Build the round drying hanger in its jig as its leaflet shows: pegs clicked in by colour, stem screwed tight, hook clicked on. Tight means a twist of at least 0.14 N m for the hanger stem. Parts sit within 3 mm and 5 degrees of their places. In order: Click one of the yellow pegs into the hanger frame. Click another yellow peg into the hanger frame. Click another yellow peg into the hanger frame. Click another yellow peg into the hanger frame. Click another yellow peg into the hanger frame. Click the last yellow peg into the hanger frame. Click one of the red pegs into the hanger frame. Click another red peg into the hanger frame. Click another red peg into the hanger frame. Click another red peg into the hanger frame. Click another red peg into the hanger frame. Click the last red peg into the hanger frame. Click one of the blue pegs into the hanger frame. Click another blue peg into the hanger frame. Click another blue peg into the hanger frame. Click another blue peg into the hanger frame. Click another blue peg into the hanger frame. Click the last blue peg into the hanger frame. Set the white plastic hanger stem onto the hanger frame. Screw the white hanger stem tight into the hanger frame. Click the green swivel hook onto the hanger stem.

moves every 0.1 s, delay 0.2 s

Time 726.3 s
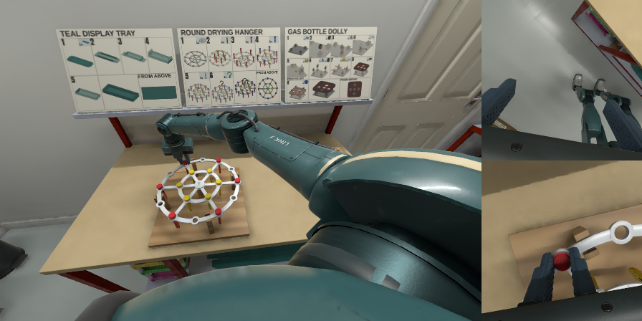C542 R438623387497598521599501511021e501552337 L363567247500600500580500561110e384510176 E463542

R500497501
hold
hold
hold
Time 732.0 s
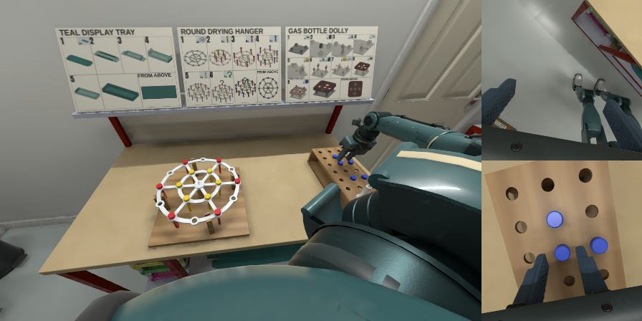C542 R615622388497598521599501511036e612550303 L363567247500600500580500561110e385509175 E463542

R500505500
hold
hold
R500500500500501500465
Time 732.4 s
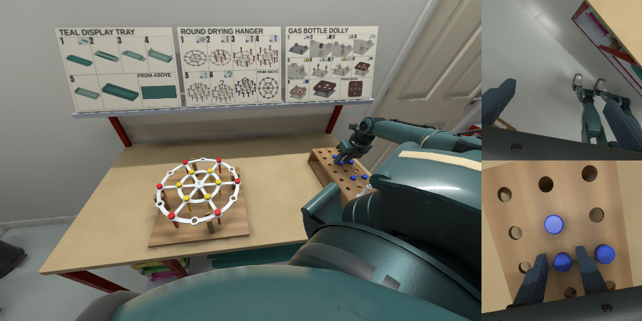C542 R614626389497598521599501511036e611550306 L363567247500600500580500561110e385509175 E463542

hold
hold
hold
R500499500
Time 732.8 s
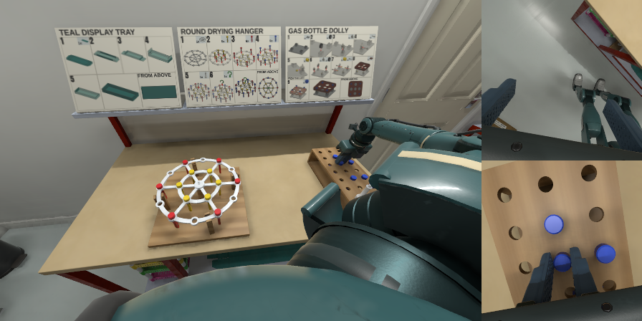C542 R614626389497598521599501511021e611550306 L363567247500600500580500561110e385509175 E463542

R501490500
R501479500
R499469500e504502493
R498461501e503501494
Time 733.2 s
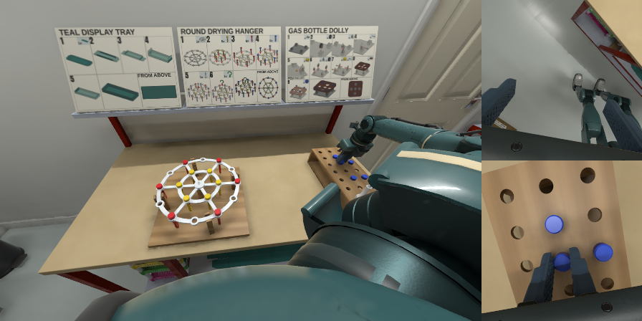C542 R615623389497598521599501511021e611550306 L363567247500600500580500561110e385509175 E463542

R499457501e501501499
R496457501
R482466495
R465475489
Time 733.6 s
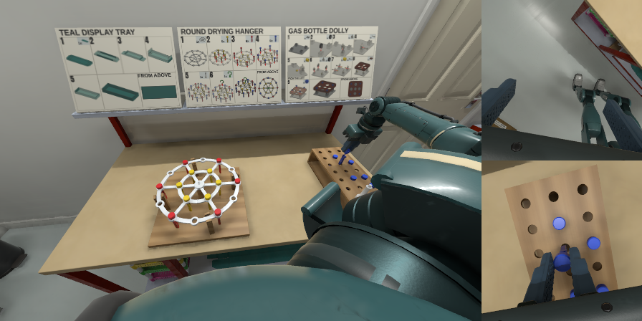C542 R614606390497598521599501510021e612550303 L363567247500600500580500561110e385509175 E463542

R453485485
R447494482499499500500
R445500483e500503500
R445501484
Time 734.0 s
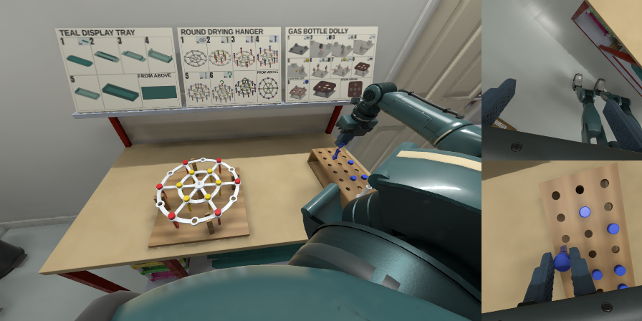C542 R599597385498598521599500511021e613550300 L363568247500600500580500561110e385509175 E463542

R447501485
R447500484
R446500484
R445500485
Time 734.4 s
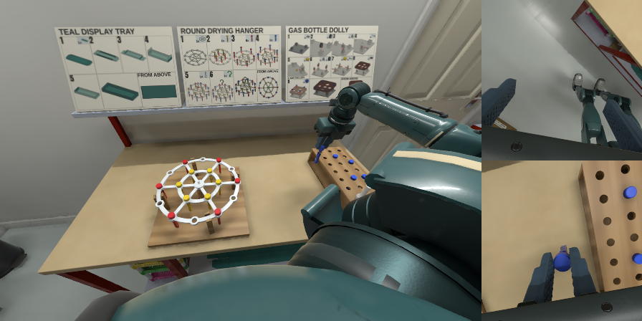C542 R573596377498598521599500511021e613549302 L363567247500600500580500561110e385509175 E463542

R443501483
R443502482
R442502481
R444502482
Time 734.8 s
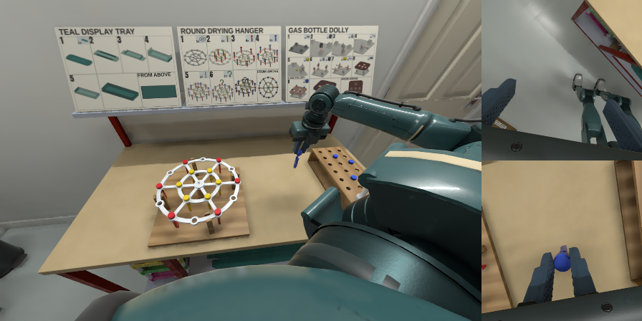C542 R552596371497598521599500511021e610546308 L363567247500600500580500561110e385509175 E463542

R445501483
R445500483
R445500484e462484535 Le500500500
R443500485e456481535
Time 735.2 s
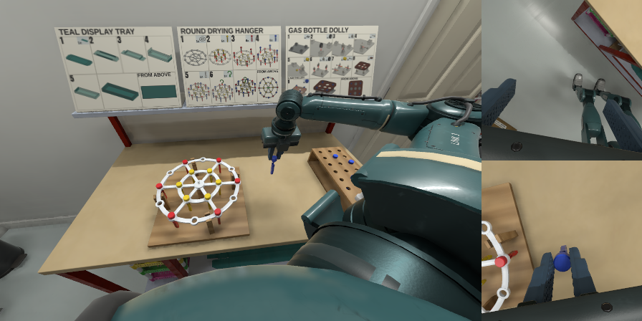C542 R527597363497598521599500511021e600541323 L363567247500600500580500561110e385509175 E463542

R443497486e451482532
R444497485
R445498485
R446500483
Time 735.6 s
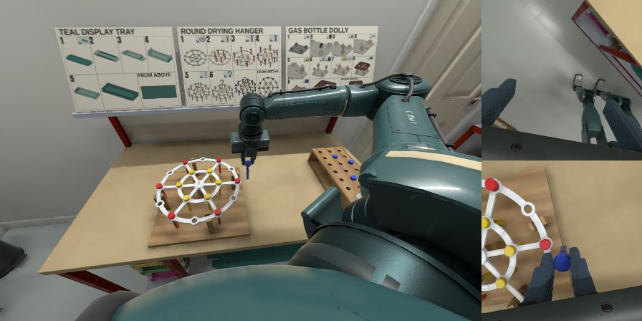C542 R503597357498598520599500511021e581534338 L363567247500600500580500561110e385509175 E463542

R447500483e446492514
R449499483e447492509
R447498483e444493505
R446498482
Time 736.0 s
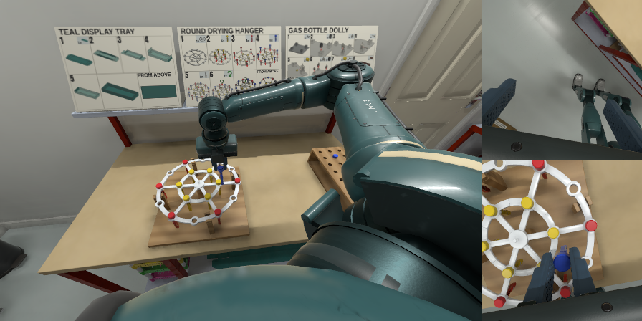C542 R477596349497598520599500511021e551529347 L363567247500600500580500561110e385509175 E463542

R444499482
R445502484
R445502486
R447502487e449503485
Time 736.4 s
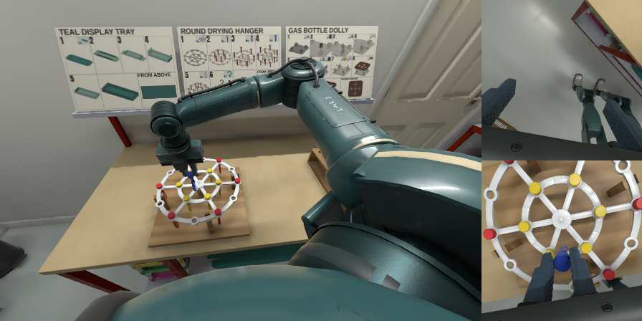C542 R456596342498598520599500511021e533529347 L363567247500600500580500561110e385509175 E463542

R452503488e455502483
R460505489
R475509492
R488512495
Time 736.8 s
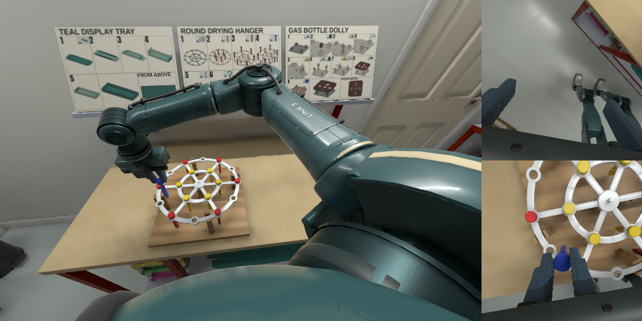C542 R435597337498598520599500511021e510530341 L363567247500600500580500561110e385509175 E463542

R496509498
hold
hold
hold
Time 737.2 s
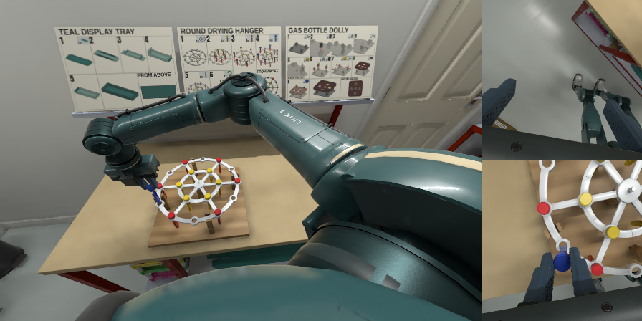C542 R429601335497598520599501511021e503533338 L363567247500600500580500561110e385509175 E463542

hold
R500506501
R500513501
R500520501
R500525500
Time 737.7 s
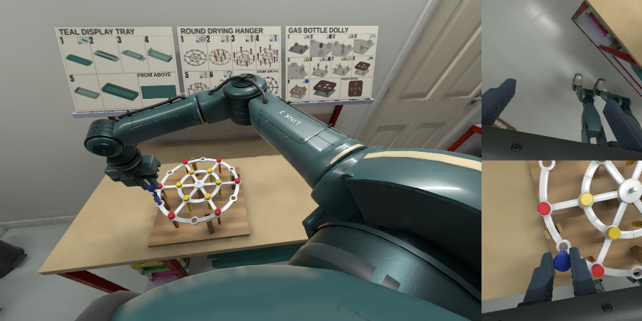C542 R429603335497598520599501511021e503534338 L363567247500600500580500561110e385509175 E463542

R500527500
R502527500e498511499
R502524500
R502521499
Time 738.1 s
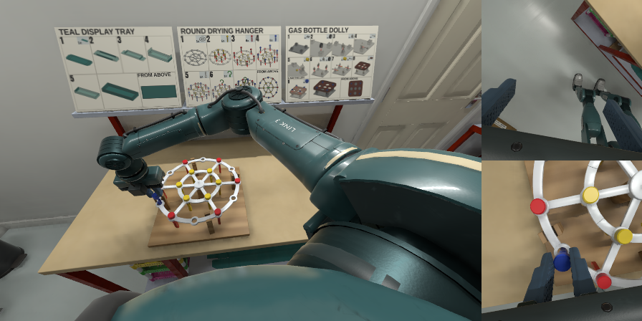C542 R429613335497598520599501511021e502540338 L363567247500600500580500561110e385509175 E463542

R502518499
R502516500
R503514501
R503513501
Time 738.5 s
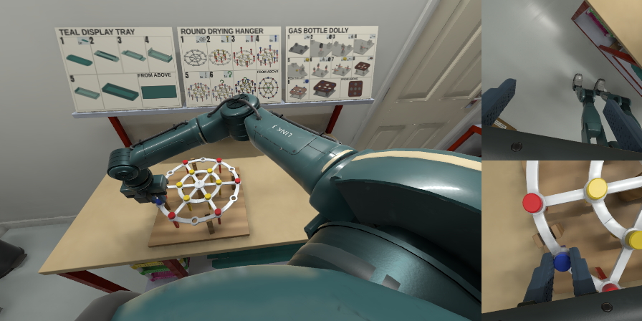C542 R429621335496598521599502511021e501544337 L363567247500600500580500561110e385509176 E463542

R503511501
R503510501
R503503500
R502497500
R502496499
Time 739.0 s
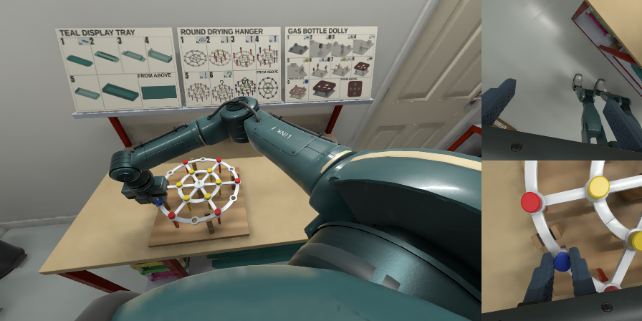C542 R429622335496598521599502512021e501545337 L363567247500600500580500561110e385509176 E463542

hold
hold
hold
R501499501
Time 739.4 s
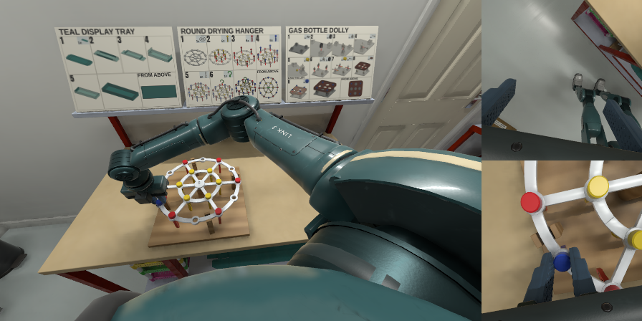C542 R429621334496598520599501512021e501544337 L363567247500600500580500561110e385509175 E463542

R501501501500500499514
R501501501500500499511
hold
hold
R500498500
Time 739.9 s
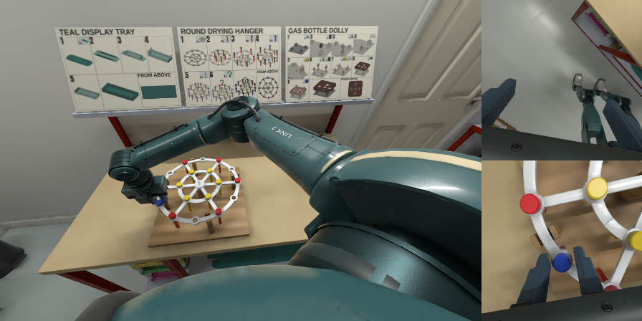C542 R430621335497598520599501512032e501545337 L363567247500600500580500561110e385509175 E463542

R500491500
R503483501500500500504
R516479506e517483510 Le500500501
R531481511e531481516
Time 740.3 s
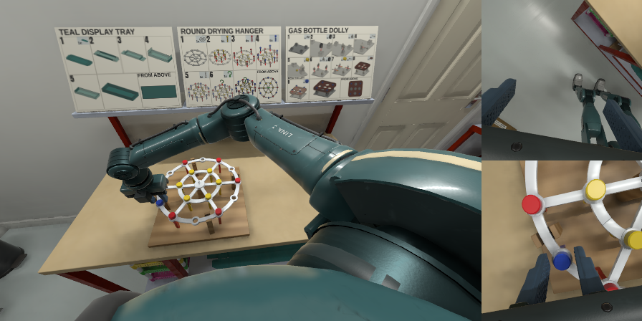C542 R430619335497598520599501512032e501544337 L363567247500600500580500561110e385509175 E463542

R542490516e542488519
R548498519e547493518
R551501519e549493515
R552499517
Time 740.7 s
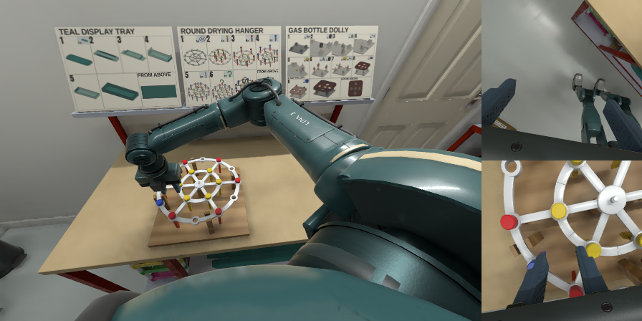C542 R444613340497598520599501512036e513537343 L363567247500600500580500561110e385509175 E463542

R551497517
R550497518
R550498518
R551500519e552498497
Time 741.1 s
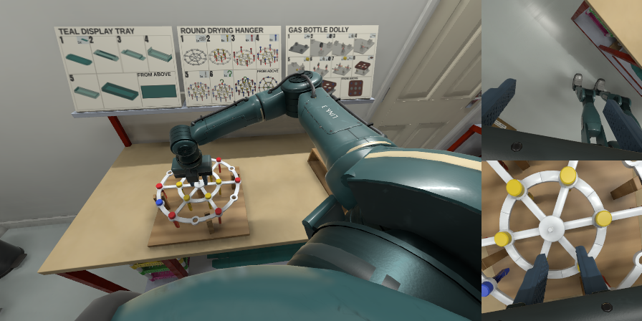C542 R466611348497598520599501512036e535535348 L363566247500600500580500561110e385509175 E463542

R551501519e552498493
R551500518e551501489
R552501518e551504485
R553500518
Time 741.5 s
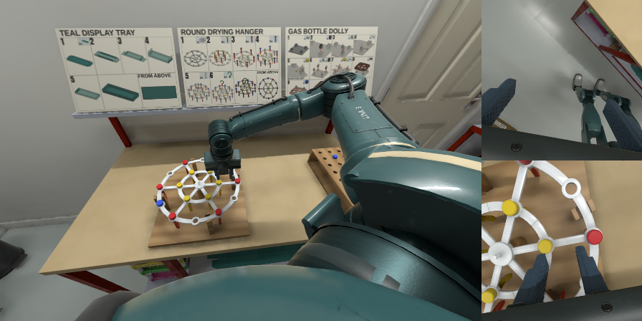C542 R488612355497598520599501512036e558535347 L363567247500600500580500561110e385509175 E463542

R554501518
R553503517
R553503517500501500500
R552502517
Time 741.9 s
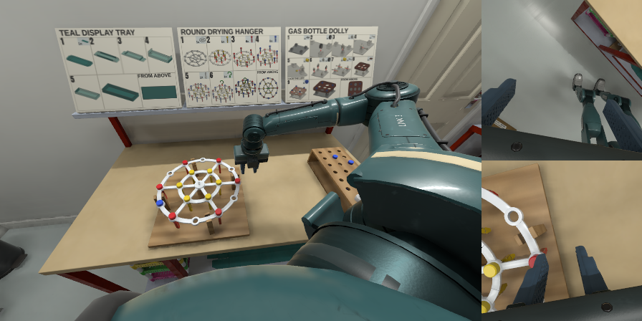C542 R511613363497598520599501512036e580538339 L363567247500600500580500561110e385509175 E463542

R551502518
R550503519
R550501520
R550498520e520509474
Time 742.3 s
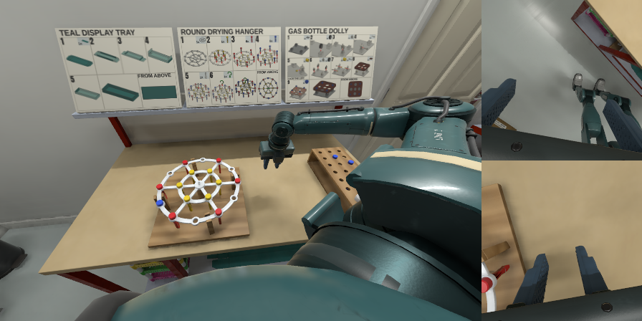C542 R533614370497598520599501511036e597541326 L363567247500600500580500561110e385509175 E463542

R551497519e517511475
R552497519
R552498518
R552499515
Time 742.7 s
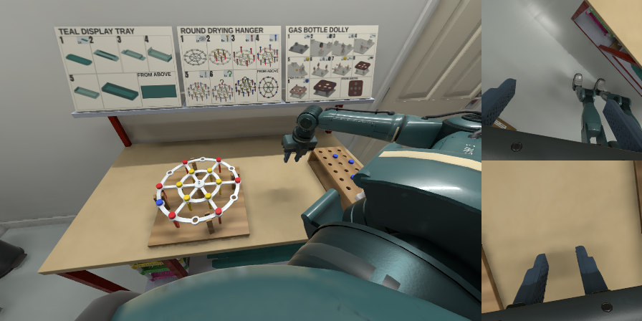C542 R555612379496598520599501511036e606544315 L363567247500600500580500561110e385509175 E463542

R550499515
R550499516
R551500517e502505495
R553501517
